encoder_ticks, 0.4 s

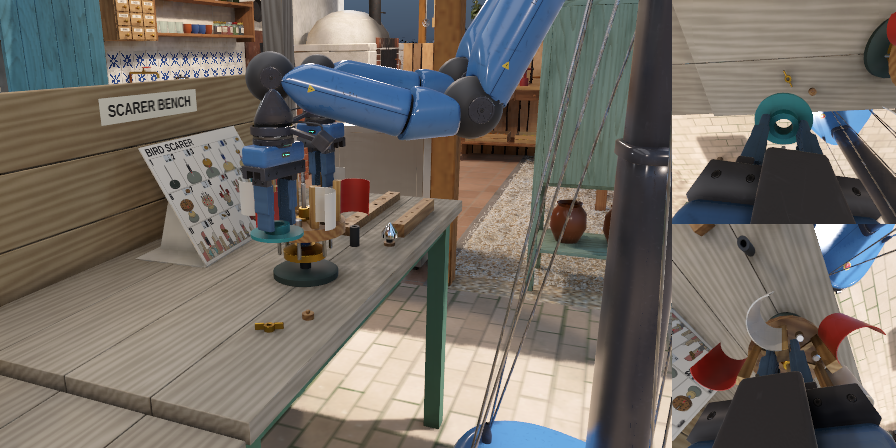R joints -28 28 73 0 -102 147, 533 28 199, -2 -2 -100, -88 48 1, 19. L joints 19 20 86 0 -106 -44, 530 370 205, 0 0 -100, -42 -91 0, 40. Torso joints 838. Base. Camera 241 1270 464, 20 -94 -27, -98 -20 -2
1724,2363,2880,2044,882,3718,19,2264,2278,3028,2049,838,1547,40,838,0,0,2048

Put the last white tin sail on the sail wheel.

1725,2362,2869,2043,895,3717,8,2264,2278,3028,2049,838,1547,29,838,0,0,2048
